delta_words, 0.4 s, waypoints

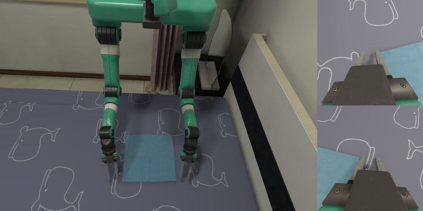R -178 1052 373, 12 79 -60, -98 0 -20, 30. L 203 1052 385, -8 79 -61, -99 0 14, 30. Base. Camera 1321, 5 77 63, 100 -6 0

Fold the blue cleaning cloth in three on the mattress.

R right 70 down 43 near 1 tipaway 6 cw 9 tipleft 1 L left 64 down 42 near 4 tipaway 6 ccw 10 B500500500
